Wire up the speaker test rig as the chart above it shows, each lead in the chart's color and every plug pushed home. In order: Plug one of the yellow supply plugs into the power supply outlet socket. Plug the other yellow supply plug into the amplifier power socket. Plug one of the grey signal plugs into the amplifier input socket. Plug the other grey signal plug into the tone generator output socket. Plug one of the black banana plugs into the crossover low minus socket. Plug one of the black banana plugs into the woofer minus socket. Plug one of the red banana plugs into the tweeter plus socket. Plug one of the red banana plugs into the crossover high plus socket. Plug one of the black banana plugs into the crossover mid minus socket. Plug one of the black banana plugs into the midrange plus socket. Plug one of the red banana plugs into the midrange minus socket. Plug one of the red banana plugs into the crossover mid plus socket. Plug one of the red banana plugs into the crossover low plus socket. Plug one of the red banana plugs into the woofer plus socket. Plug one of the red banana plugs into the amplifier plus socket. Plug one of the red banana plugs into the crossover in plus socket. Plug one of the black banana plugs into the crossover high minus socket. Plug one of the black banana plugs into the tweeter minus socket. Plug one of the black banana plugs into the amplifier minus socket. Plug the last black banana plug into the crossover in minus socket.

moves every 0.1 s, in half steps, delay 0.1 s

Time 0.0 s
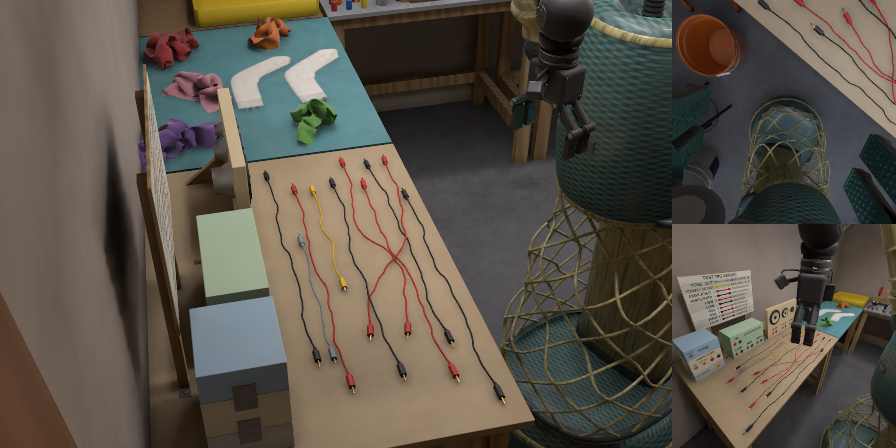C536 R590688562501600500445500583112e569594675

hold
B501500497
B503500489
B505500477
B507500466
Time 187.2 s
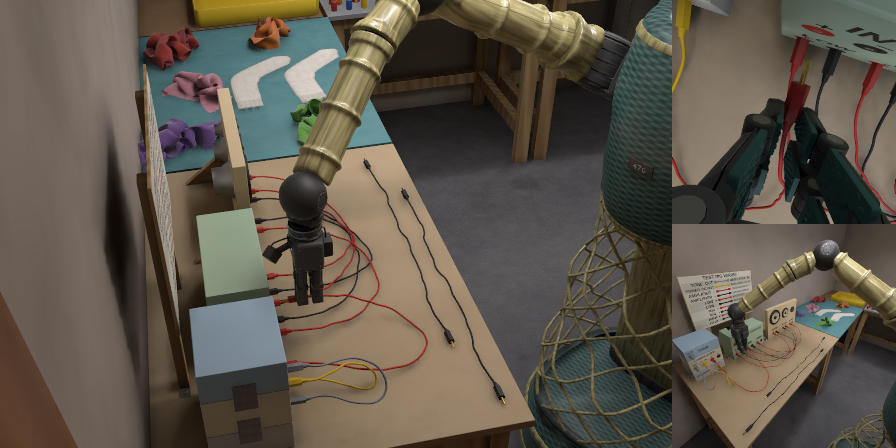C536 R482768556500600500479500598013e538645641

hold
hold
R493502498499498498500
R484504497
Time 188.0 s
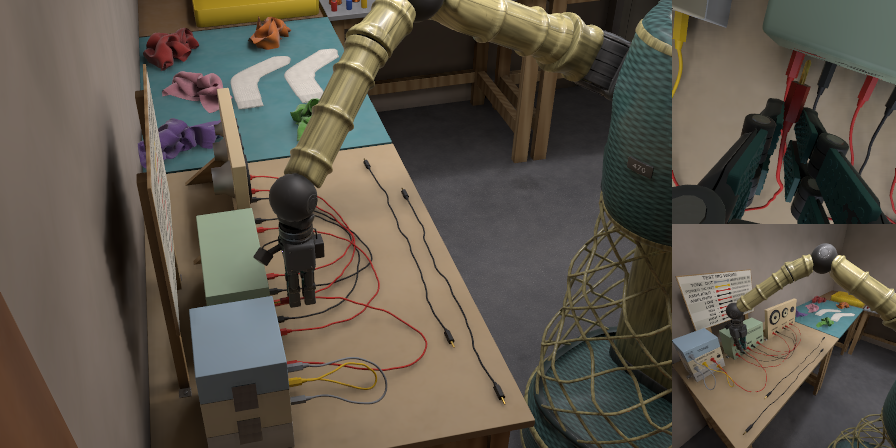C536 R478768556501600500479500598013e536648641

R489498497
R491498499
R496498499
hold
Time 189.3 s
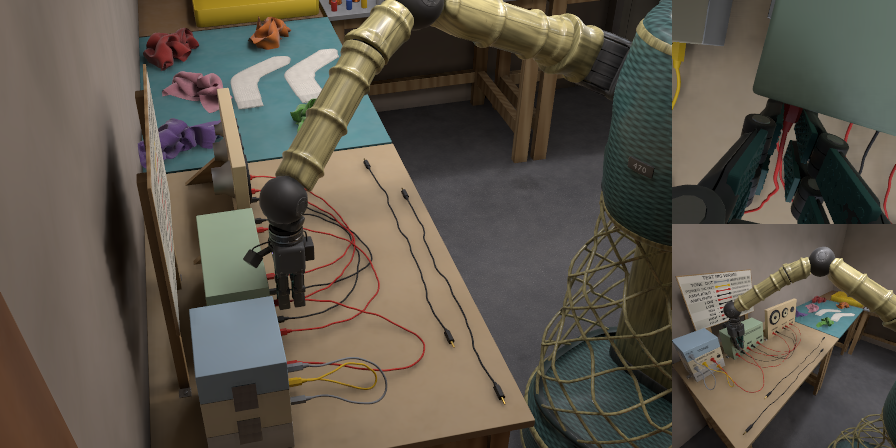C536 R473768555500600501478499598013e536651638

hold
R493498498499500503500
R498500501500500500512
R500500500
hold
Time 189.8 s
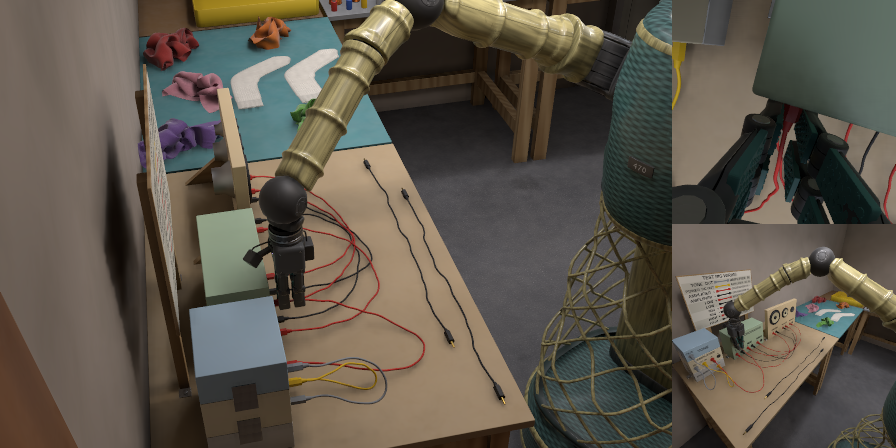C536 R473768555500600501478500598013e535651638

hold
R502496499
R509486501
R520476504500498500515e505478515
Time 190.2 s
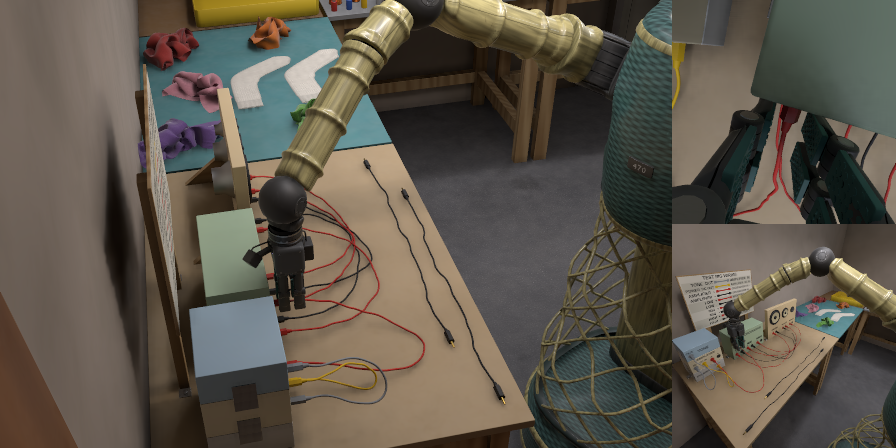C536 R473768555500600501478500598025e535651638

R535470506500492500500
R551472507500484500500
R571478507500470500500
R587484508500458500500
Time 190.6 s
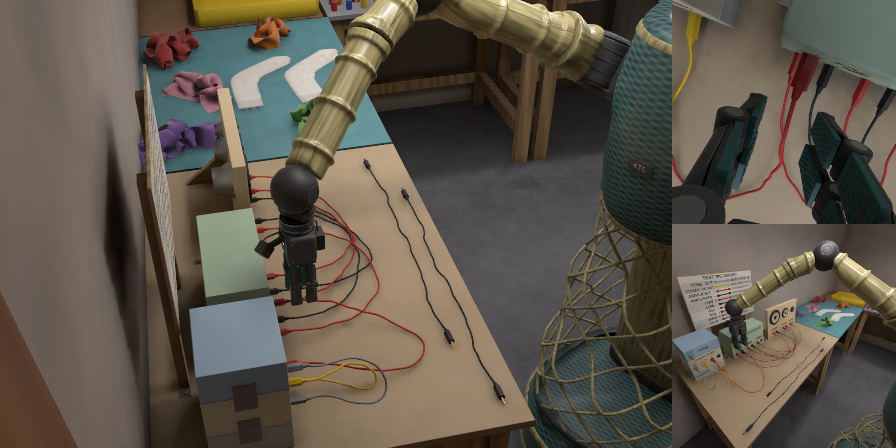C536 R480763556500600500472500596040e538644642

R591490509500450500500e510466537
R591498509500446500500e505476536
R584504507499446498500e503484528
R580508506501446497500e503490522
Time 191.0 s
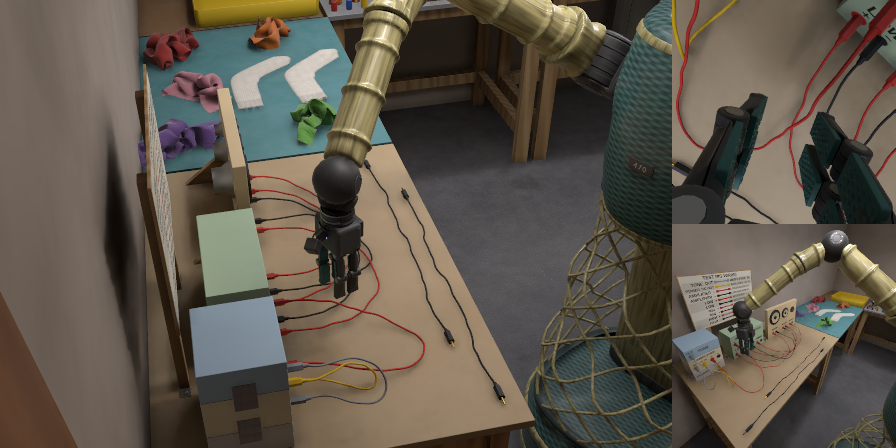C536 R499761558499600499440500580040e541636649

R579510504502446499500e500494519
R577514505502446499500
R575514503501446497500
R577518505501444497500
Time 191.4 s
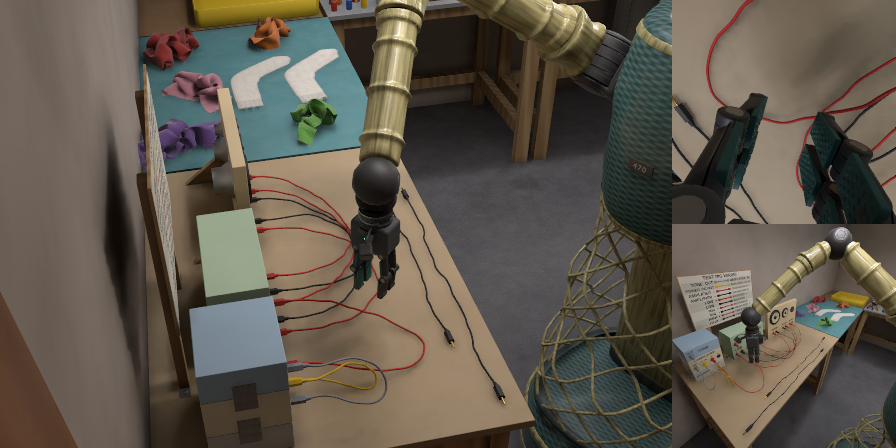C536 R516763559499600499413499549040e541634653

R581522504499444498500
R581528504500446500500e494508500
R583536505500448500500e493512492
R581544504499452498500e495514483
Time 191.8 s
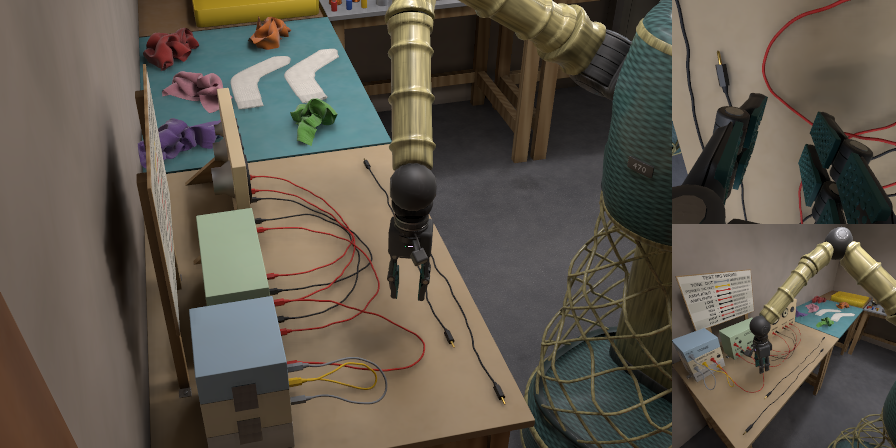C536 R533768560499600499400499510040e541634654

R564548503501462497500e495518477
R545546502502474499500e494520475
R528540502500486500500
R513532500
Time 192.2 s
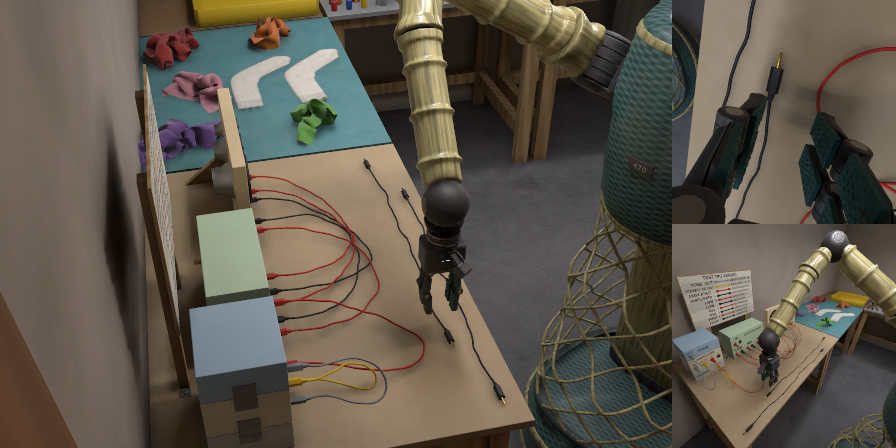C536 R548778561500600500402500480040e540638649

R504518501
hold
hold
R503512501500500500482
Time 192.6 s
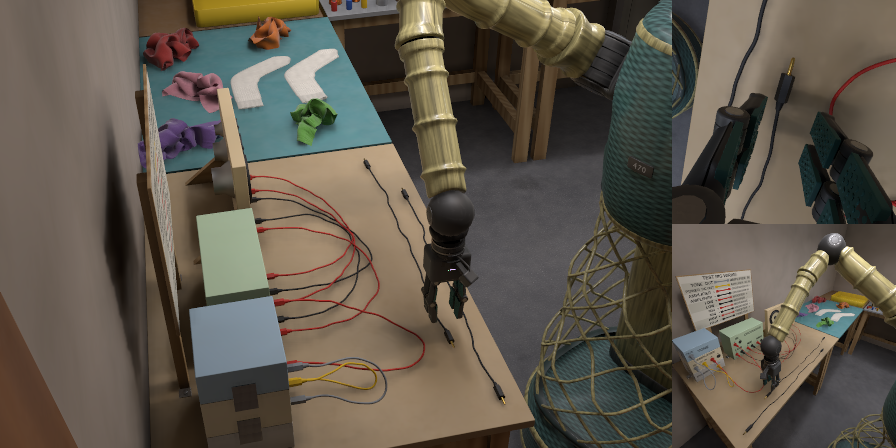C536 R549782561500600499402500478040e540639646

R507526502
R507534502502500499500
R507536502
R504536501e494522481
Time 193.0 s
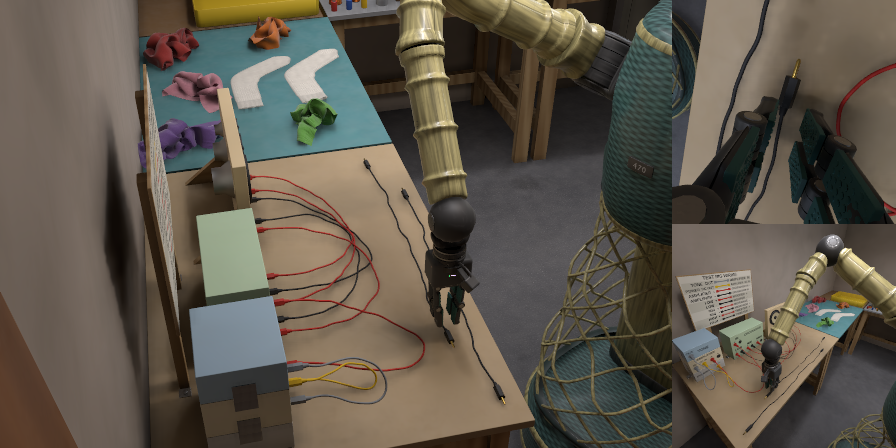C536 R550787561500600500402500478022e539641643

R502534499e493522483
R500526500e496516487
R500516500e499508490
R500508500e499504496
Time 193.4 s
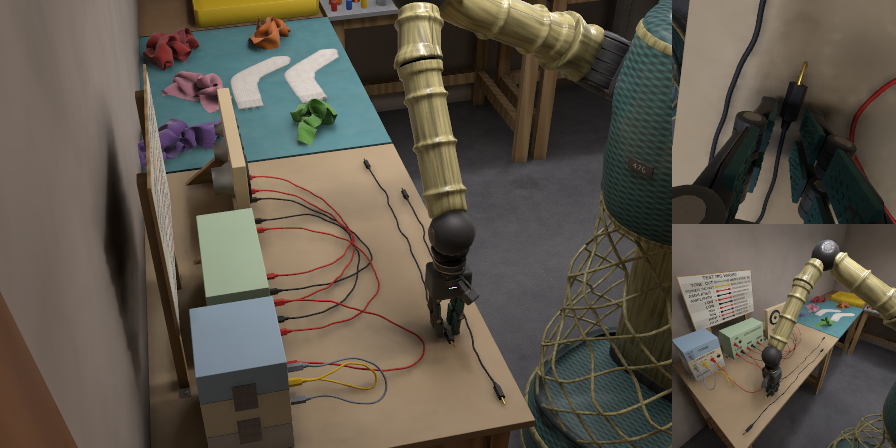C536 R551794562500600500402500478022e538645639

R500502500e499502498
Re499502498
R500502500500500500478
hold
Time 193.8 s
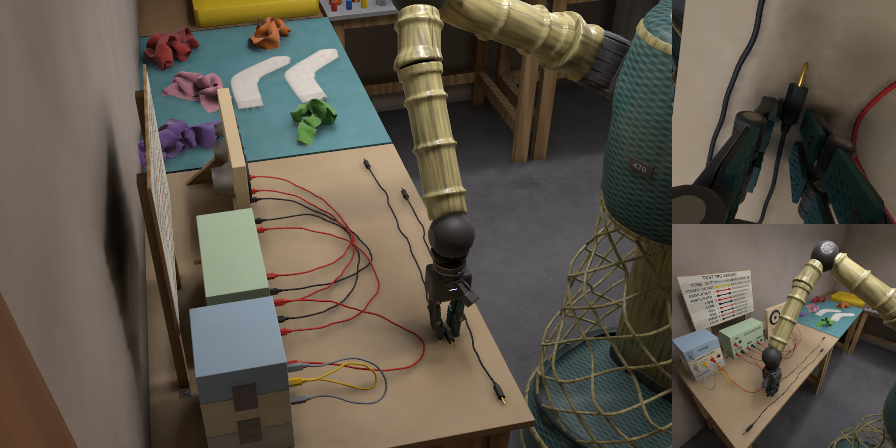C536 R551795561501600500402500478022e538646639

hold
hold
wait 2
R499486503
R494466506500502500500
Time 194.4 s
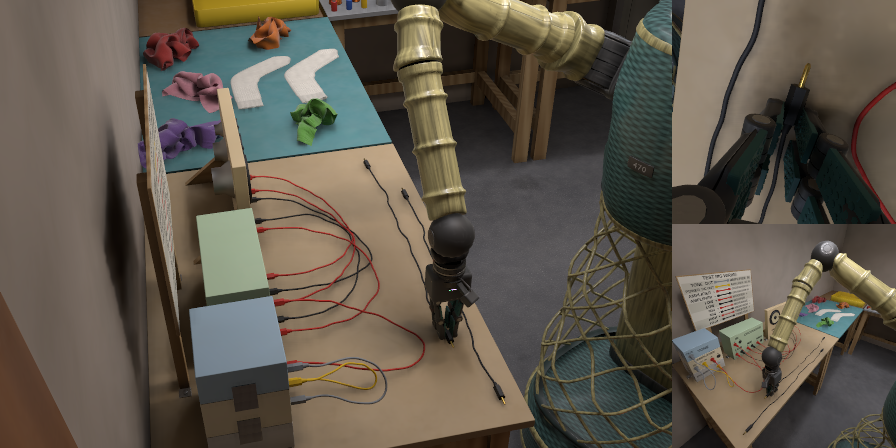C536 R551795561501600500402501478013e538646639

R481444512500512500500
R465430522498524501500e505464561
R443432539498536501500e500466580
R423446556500546500500e500472584
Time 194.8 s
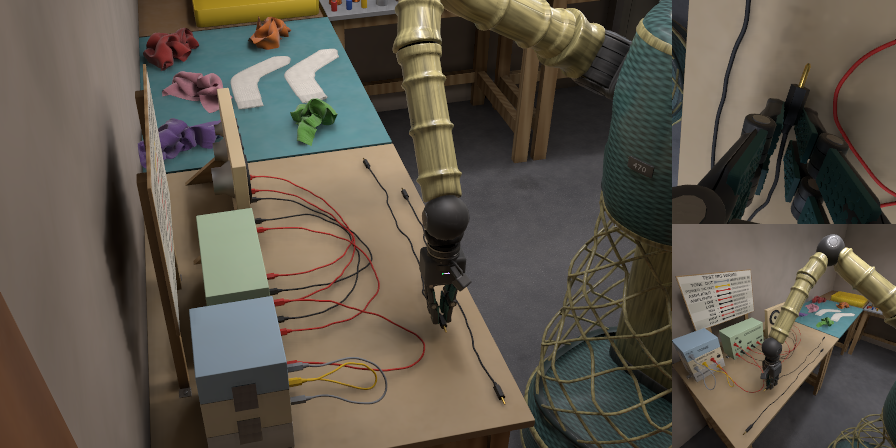C536 R546784564500600499401500487013e539639648

R415464563499552498500
R415478563500554500500
R420490559501552502500e500488546
R423498556501554502500e498496539
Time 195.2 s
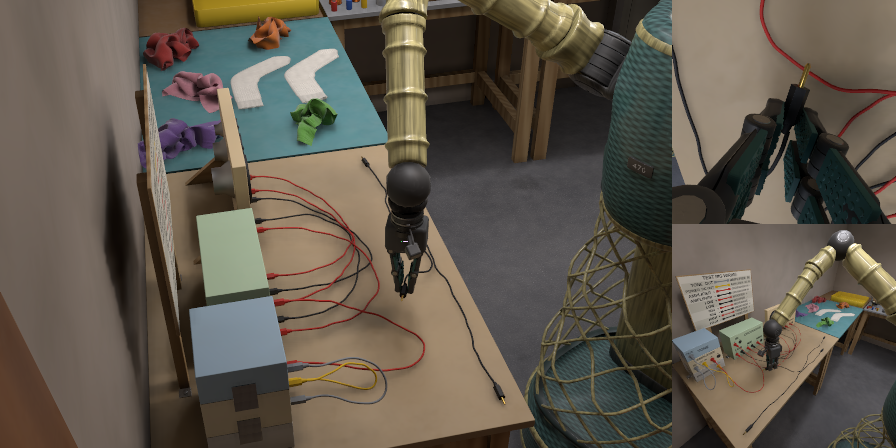C536 R529776577500600498403501525013e539635665

R423506556500554500500e498498532
R424508558500552500500e498500526
R426512557501552502500e497504522
R425516555501552502500e495508518
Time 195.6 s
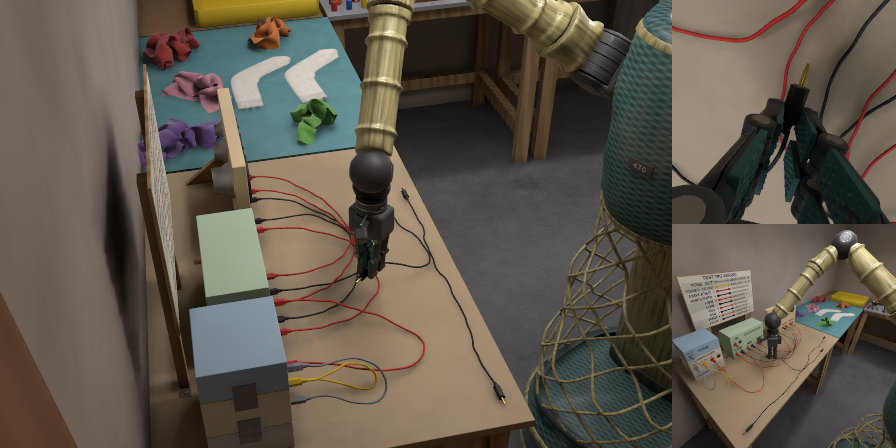C536 R511777590500600498421501561013e538635673

R420520557501554502500e490514516
R413524557501554502500e488520514
R410528554501550502500e484528509
R408530548500546500500
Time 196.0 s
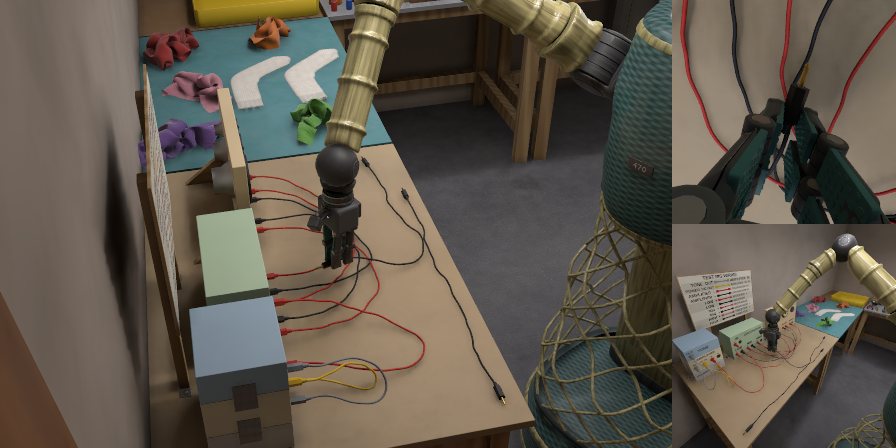C536 R494781602499600499452501588013e536638677

R417528535500536500500
R429522521501524502500
R450512508501512502500
R466504500501504502500
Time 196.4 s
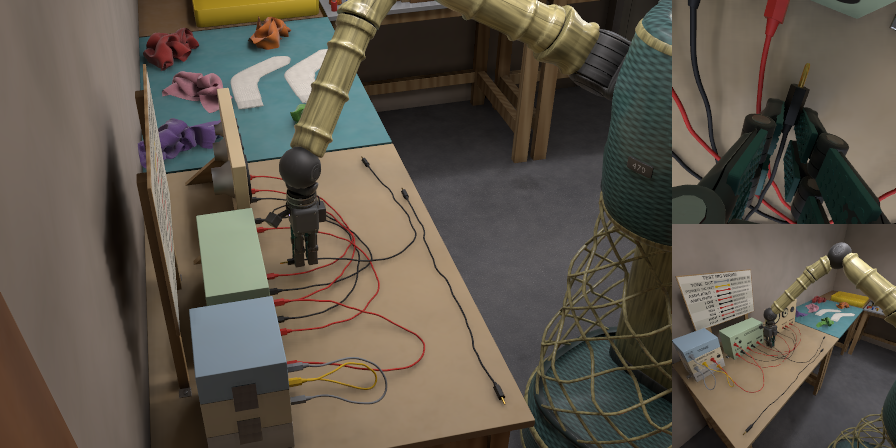C536 R475787610499600499478501597013e531646678

R484502497
R495500497
hold
hold
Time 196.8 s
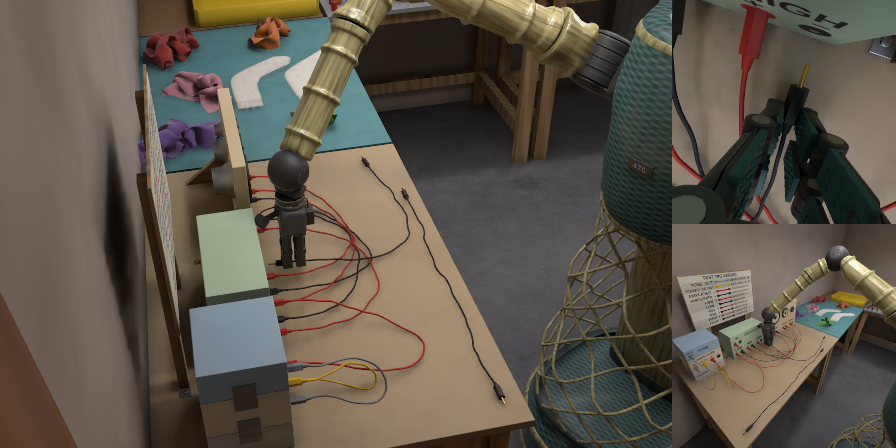C536 R470788610499600500479500598013e530649677

R502498499
hold
hold
R501498497
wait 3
R495500497500498500500
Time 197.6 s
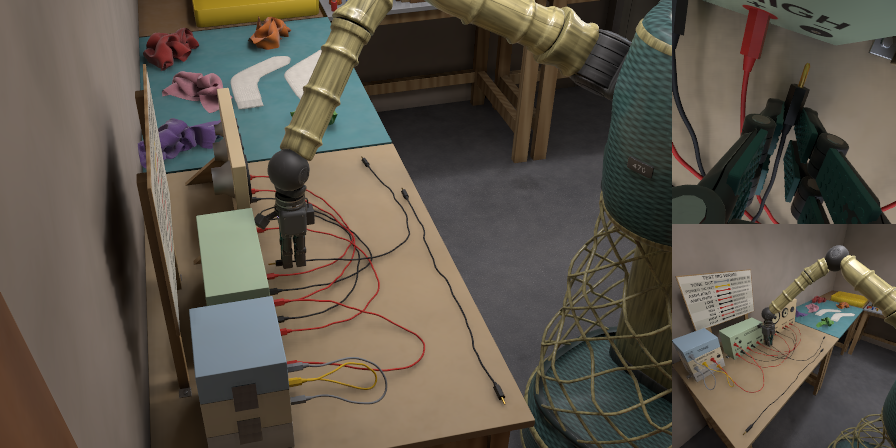C536 R470788610499600499479500598013e530648677

R486502496
R482502495
R482500495501500502500e494512500
R484498495
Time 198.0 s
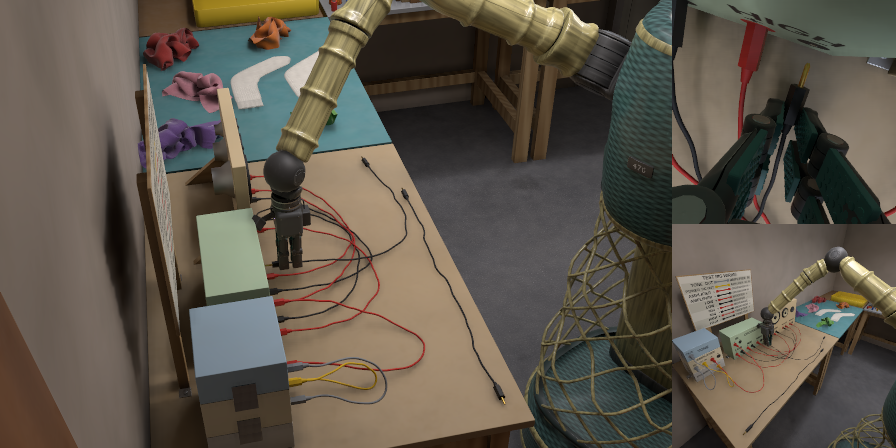C536 R468788609499600500478500598013e529650676

R486498496
R491498497498500507500
R495498497496500514500
R497496499497500518500
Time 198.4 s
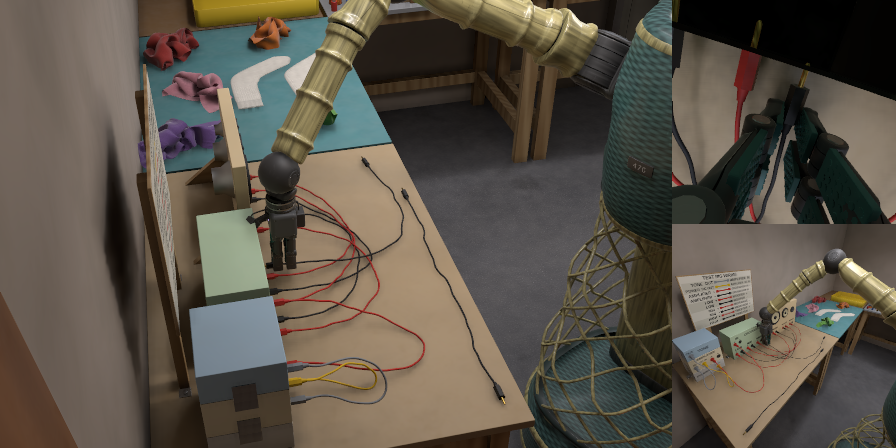C536 R465789608496600499478500598013e528651676

R497494499497500518500
R497492497497500511500
hold
hold
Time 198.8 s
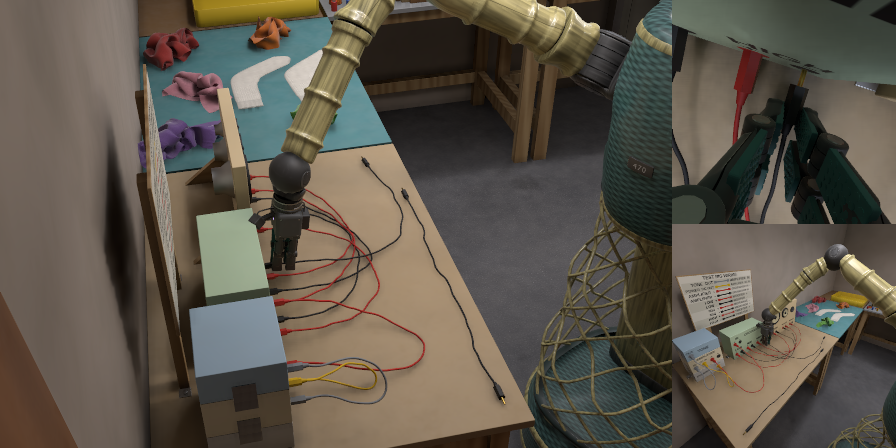C536 R465789608487599497478500598013e531647673

R493496498499500504500
R489496497500500506500
R486496496498500507500
R486498496498500507500
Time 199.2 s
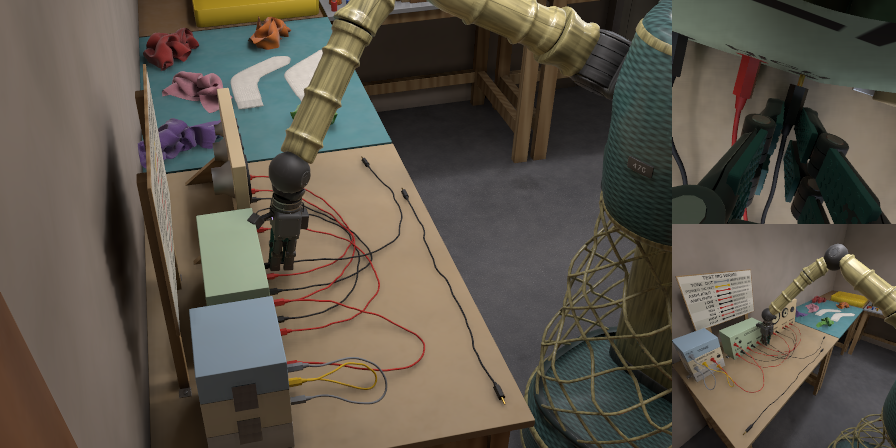C536 R463789608486599497478500598013e531647672

R482496495498500507500
R479496494499500509500
R482496495
R486496496
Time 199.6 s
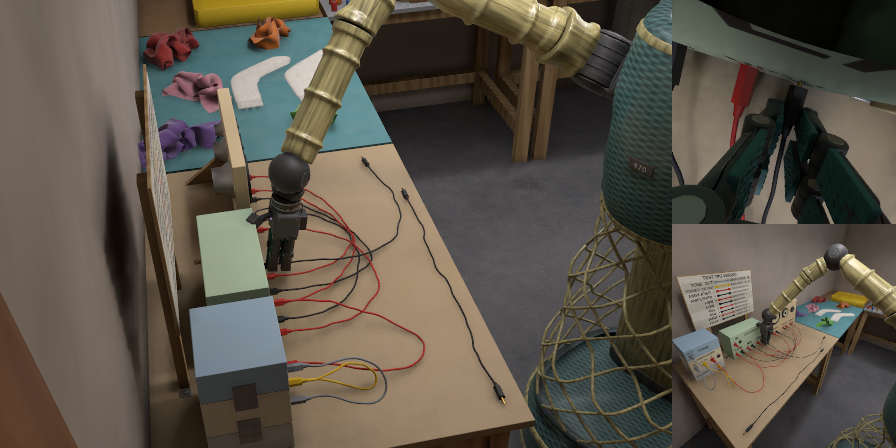C536 R462789608484599496478500598013e531647672

hold
hold
R495496497
R500498500500500500512
hold
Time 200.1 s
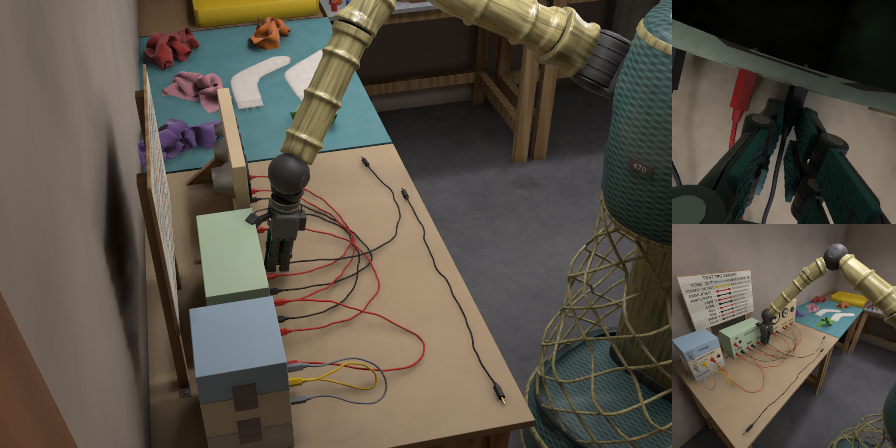C536 R462789608483598496478500598013e531647671

hold
hold
R504496499
R511488503
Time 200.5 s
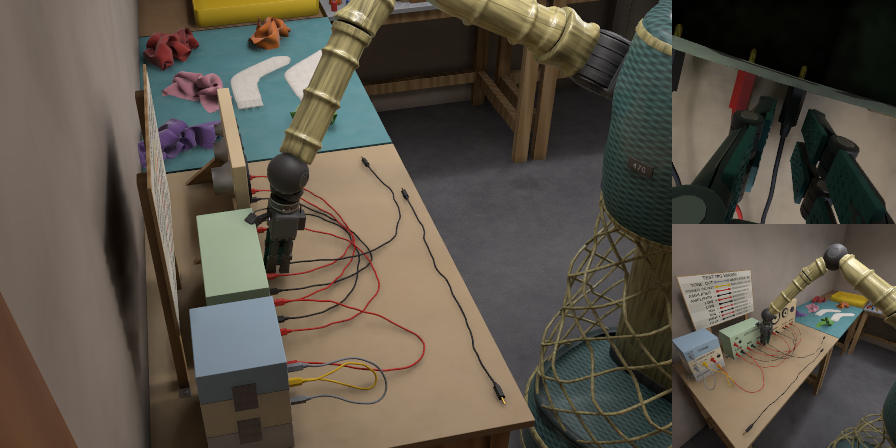C536 R461789608483598496478500598025e531647671

R521476512502500499515
R536464533501506496500e519464532
R549460554501516491500e523458552
R558466578501526485500e526460567
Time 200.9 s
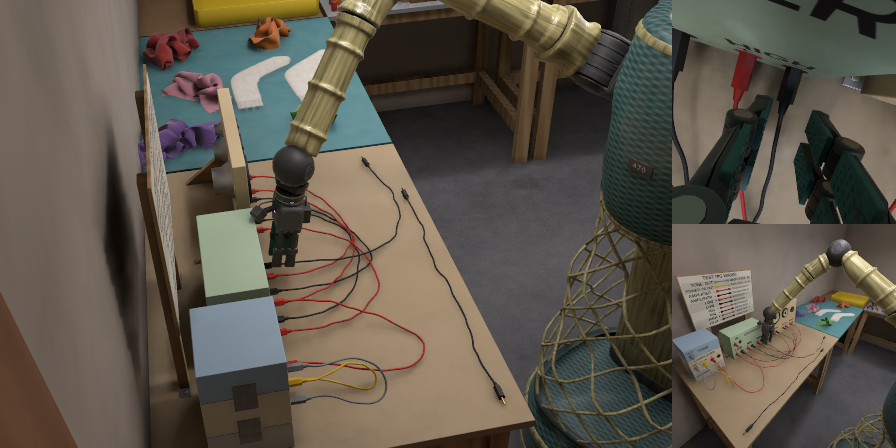C536 R466784611484599497480500598039e534642674

R565472597502532480500e526464580
R565478605500538481500e529466583
R561482606500542485500e534464573
R561486611501546491500e541460563
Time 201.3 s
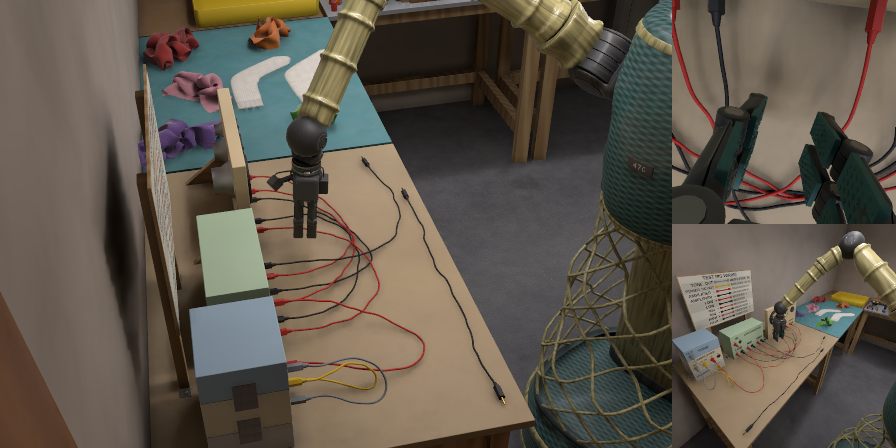C536 R479778630495600500503501600040e540633690

R557486612501550496500e547454554
R555488613501552497500e548452546
R554490615501552497500e548454539
R551492614502550499500e548458533
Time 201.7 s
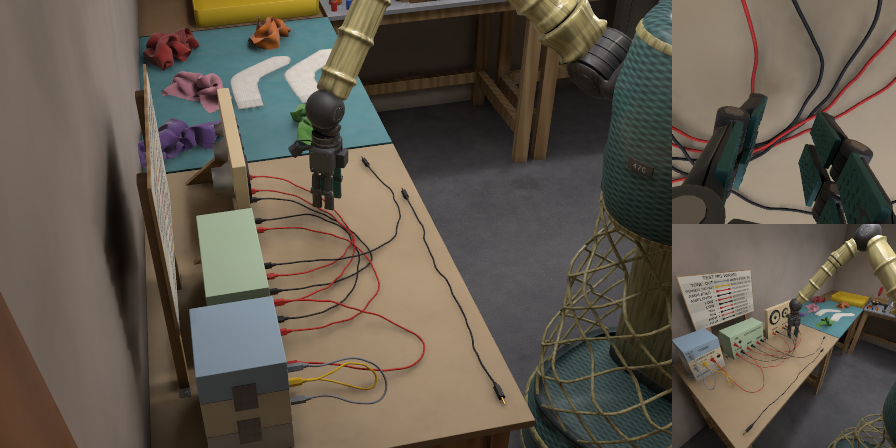C536 R491775654499600500538501593040e550623703

R549494614502550499500e548462533
R550494616502550499500e546468532
R550496616502550499500e544470532
R549500614501546497500
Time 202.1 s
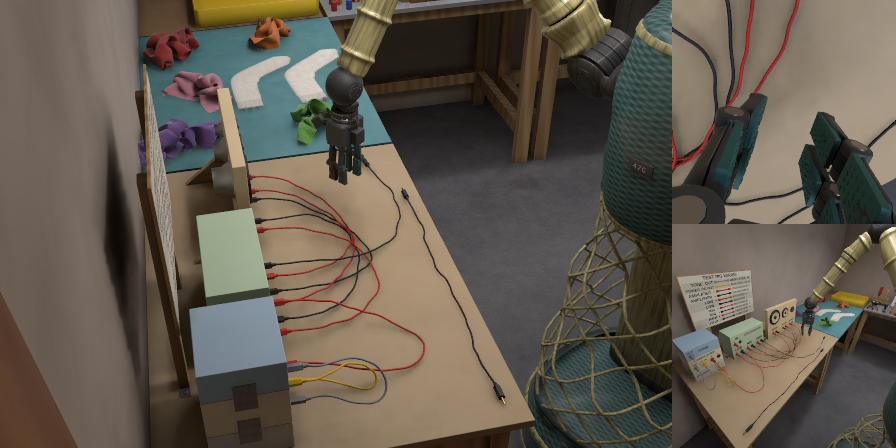C536 R501774679499600500569501572040e560615711

R547502615501542497500
R545508609502538499500
R543514602502532499500e523496533
R534522581502522499500e510506530
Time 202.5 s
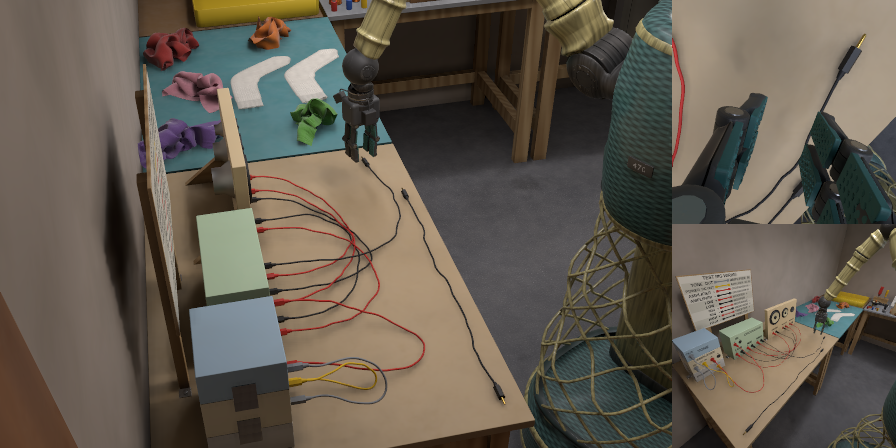C536 R511774704499600500589500547040e568611720

R526528561502516499500e495512518
R517530532e485514505
R508526512
R504514505
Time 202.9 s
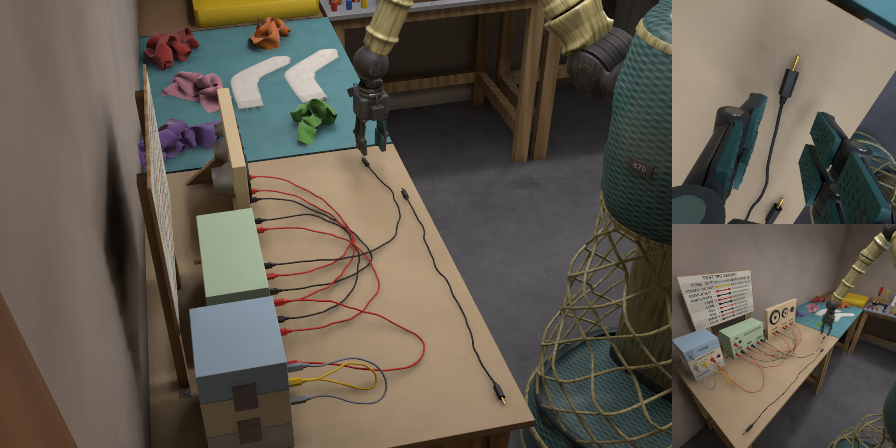C536 R517780717500600500594500535040e569614726

hold
hold
hold
hold
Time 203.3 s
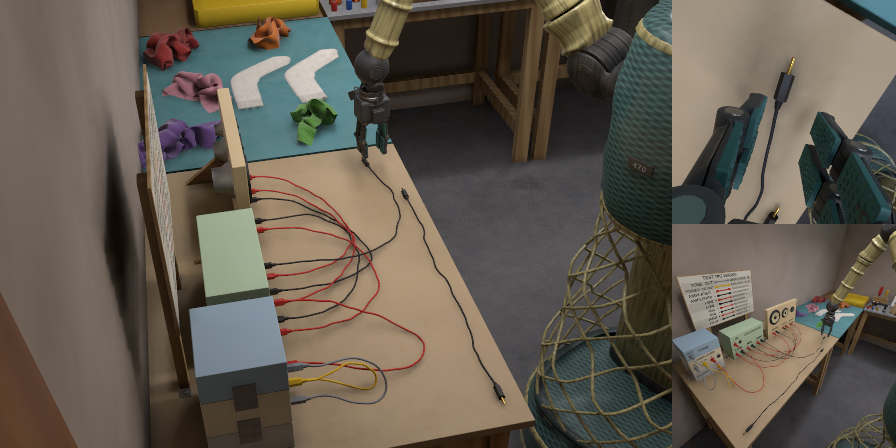C536 R518782718500600501594500535040e567615725

hold
hold
R499500498
hold
hold
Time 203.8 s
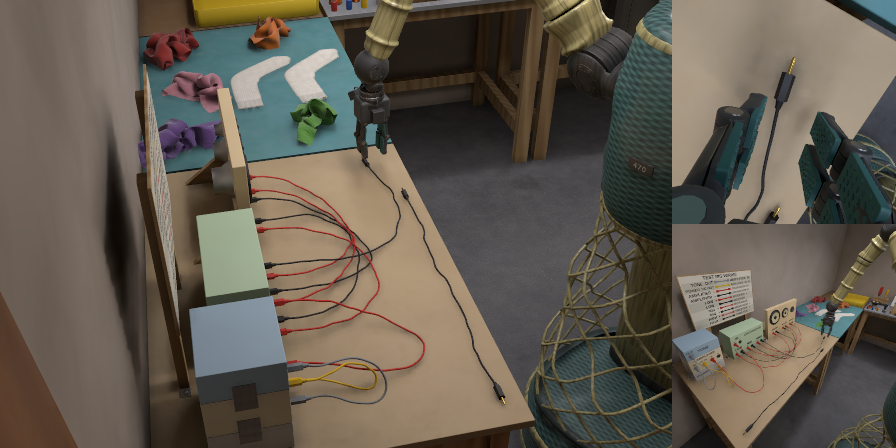C536 R517782718500600501594500535040e567615725

hold
hold
Re496498487
Re491494473
Re491494471
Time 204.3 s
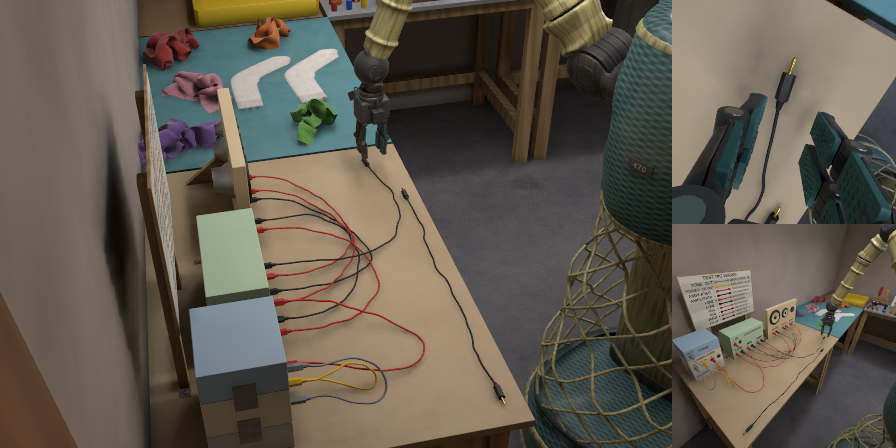C536 R517782718500600501594500535040e567615724

hold
hold
hold
R497512499500502500482
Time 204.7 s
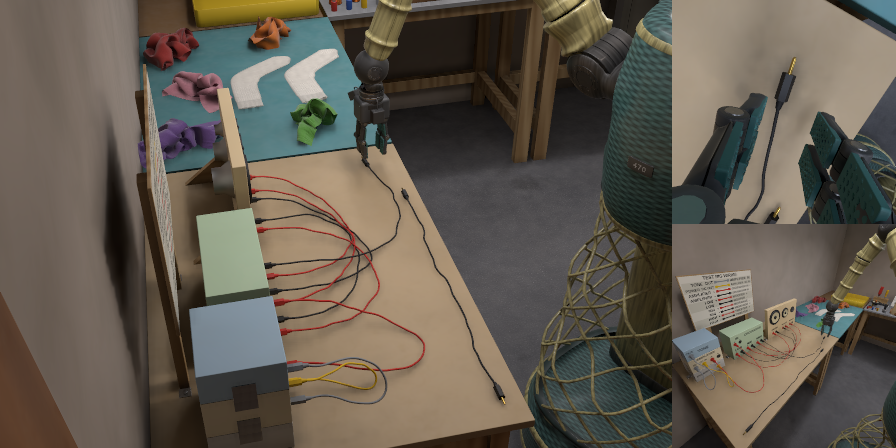C536 R517782718500600501594500535040e565614720

R492524496
R492534496498502501500
R493536498498504501500
R497536499
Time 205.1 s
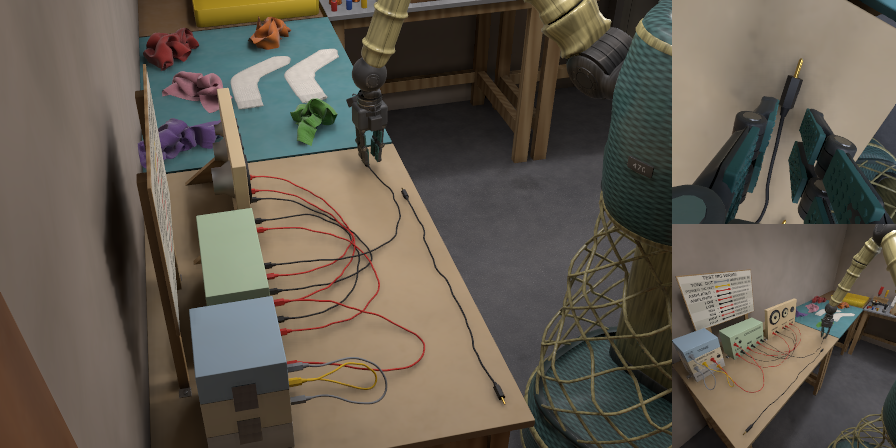C536 R516788717500600500594500533022e562617720

R499532498500500500500
R501526497
R500516500
R500506500
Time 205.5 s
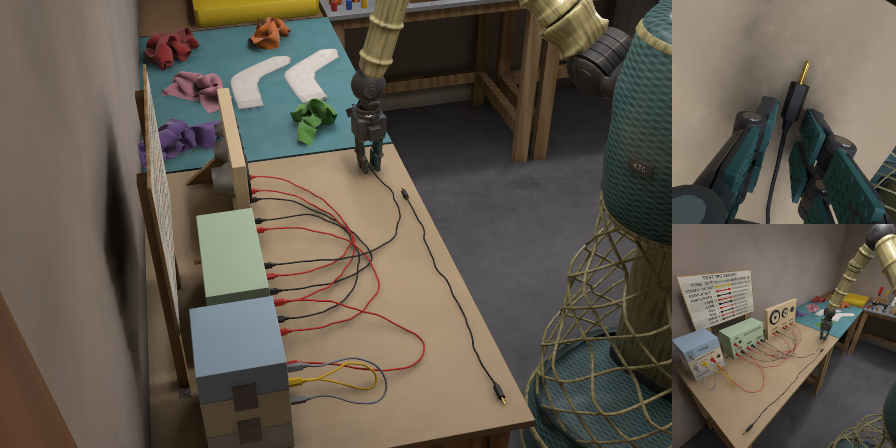C536 R516795717500600500594500533022e556623720

hold
hold
R502500499500500500490
R502500499500500500490
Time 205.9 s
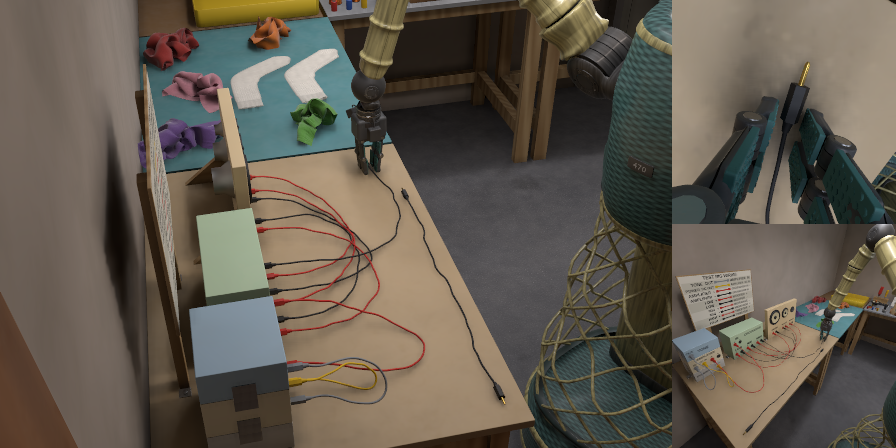C536 R516795717500600500594500533022e555623720

R502500499500500500490
R499500498500500500493
R499500498500500500493
R500500500500500500493
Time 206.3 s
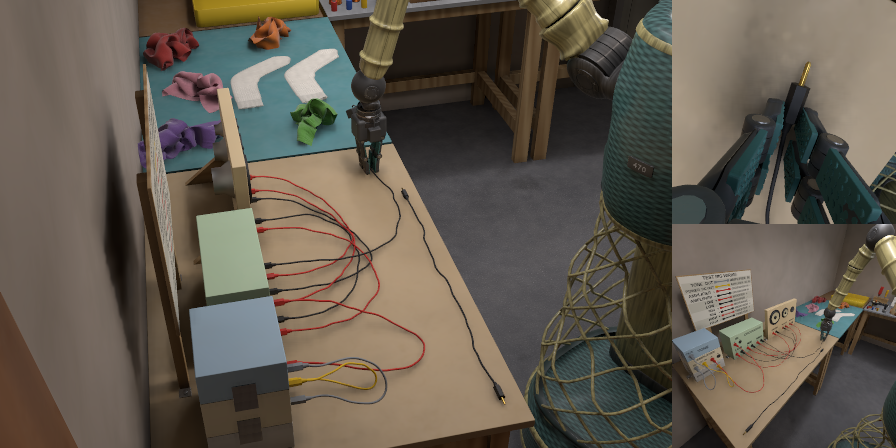C536 R516795717500600500594500533013e555624720

hold
R502500499
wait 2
R500486500
R496470499500498500500
